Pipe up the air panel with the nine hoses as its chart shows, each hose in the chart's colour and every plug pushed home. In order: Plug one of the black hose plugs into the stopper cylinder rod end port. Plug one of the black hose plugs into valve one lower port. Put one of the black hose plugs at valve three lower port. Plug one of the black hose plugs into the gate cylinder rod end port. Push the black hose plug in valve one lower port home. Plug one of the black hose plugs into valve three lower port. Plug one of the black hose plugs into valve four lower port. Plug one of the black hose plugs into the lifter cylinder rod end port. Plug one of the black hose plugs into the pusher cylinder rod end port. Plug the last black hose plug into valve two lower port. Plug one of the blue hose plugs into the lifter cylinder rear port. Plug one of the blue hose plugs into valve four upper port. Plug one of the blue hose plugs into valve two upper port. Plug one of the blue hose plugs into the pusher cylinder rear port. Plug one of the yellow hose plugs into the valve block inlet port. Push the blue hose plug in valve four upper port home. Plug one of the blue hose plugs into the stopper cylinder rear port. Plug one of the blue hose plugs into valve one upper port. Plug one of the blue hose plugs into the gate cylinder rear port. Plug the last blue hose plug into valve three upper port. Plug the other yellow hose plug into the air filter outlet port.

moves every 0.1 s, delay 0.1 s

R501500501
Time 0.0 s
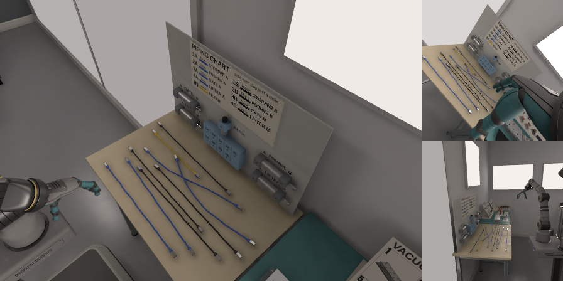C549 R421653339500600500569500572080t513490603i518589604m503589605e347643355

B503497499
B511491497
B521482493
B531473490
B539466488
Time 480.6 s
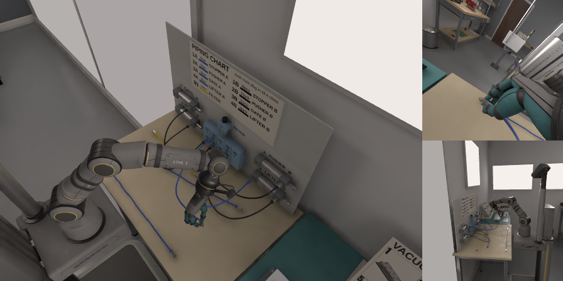C549 R492717359514598484420502441008t512529605i519548606m504550605e429657376

R522476516495477499500
R522476515495477499500
R522475515495477499500
R522476515495477499500t505525489
R522478516496477499500
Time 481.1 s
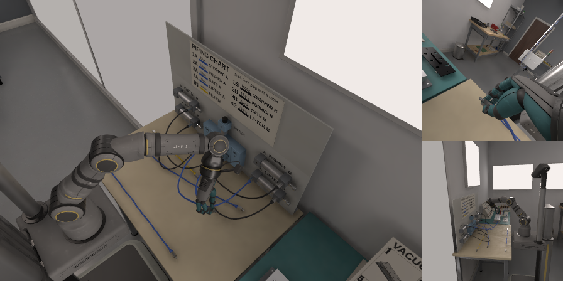C549 R501707365520597484442498419008t512529605i519548606m504550605e428658380

R521481517496477499500
R520486519496478499500
R519492521495478499500
R519497524495478499500
R518502525495477499500
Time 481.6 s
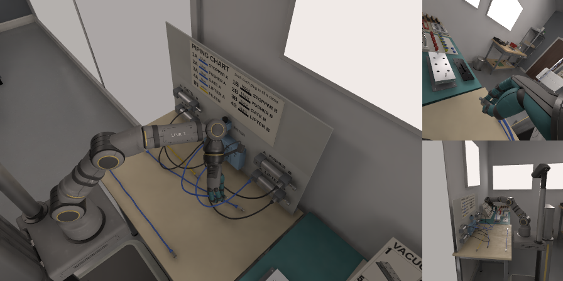C549 R509700372526596485470493405008t513529605i519548606m504550605e428658383

R518504526496477500500
R518505526496477500500
R518506527496477499500e499500503
R519506527496477499500
R518506527496477499500
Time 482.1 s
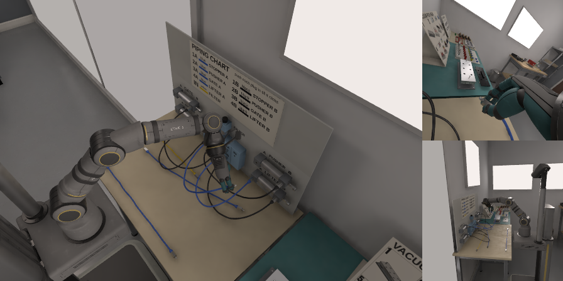C549 R516702383530595488501487401008t513529605i519548606m504550605e427658386

R517506527496477499500
R517507527496477499500t506525489m500492497
R517508527496477499500
R518511526495477499500
R518514526496478499500
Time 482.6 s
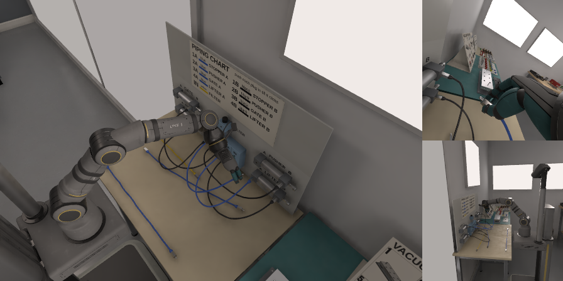C549 R524704394534594493532481407008t514528605i519548606m503549605e427659387

R519518526496478499500
R518521526496479500500
R518521523497482500500
R516519520497485499500
R515515517
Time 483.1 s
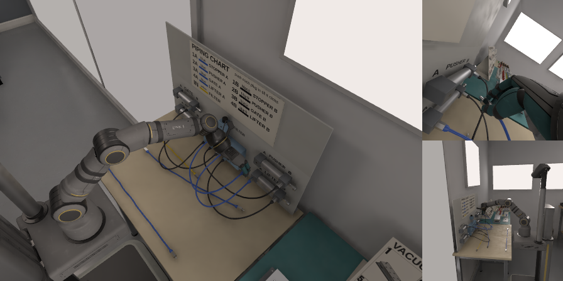C549 R532712405536593498559475423008t515528605i519549606m503549605e429662389

R514511514499494499500
R512507512500497500500
R510505509t502525489i497482492m500494497
R507503506
R505501504
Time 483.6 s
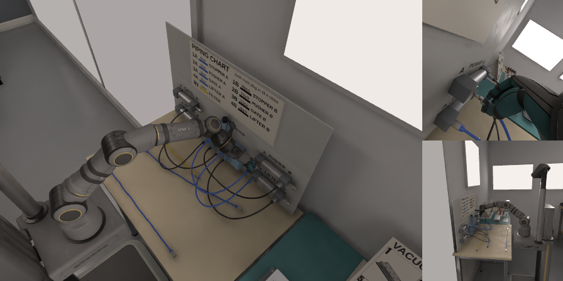C549 R536716410537593499564474427008t515528605i520548606m503549605e433666391

R503500502
hold
Ri493483492
Rt502526489i493485494m501492497
hold
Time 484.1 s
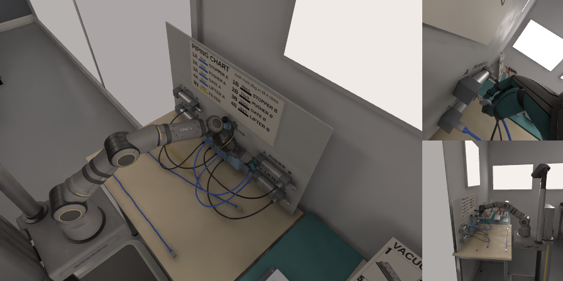C549 R537716411537593499564474427007t513528605i523547605m503550605e434668392

Ri496483493
hold
hold
hold
hold
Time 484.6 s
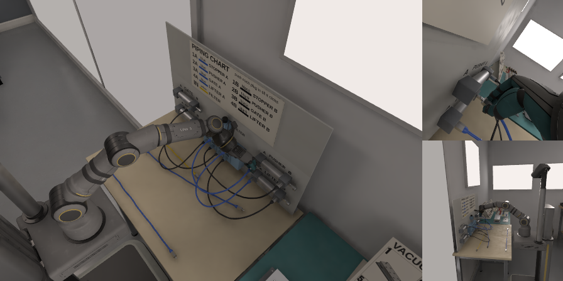C549 R537716411537593499564474427007t512529605i516549606m503549605e434668392

R501500501
R502500501t503522491i501483493m500495497
R502500502t503519493i501485494m500495498
R503500503t502518494i501486495m500496499
R503500504t502516494i499487495
R503500504t502516495i499488496m501497499
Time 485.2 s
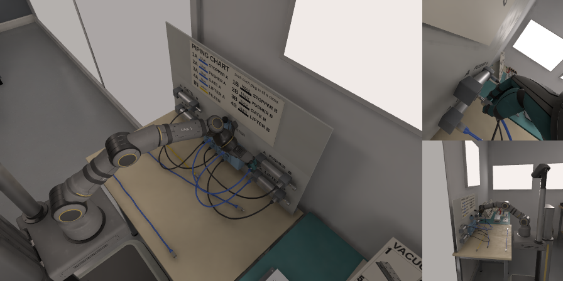C549 R538717412537593499564474427008t512529605i518549606m503549605e434669392

R503500503t503515495i499489496
R503499502
R502498502t503514495
hold
R500497502
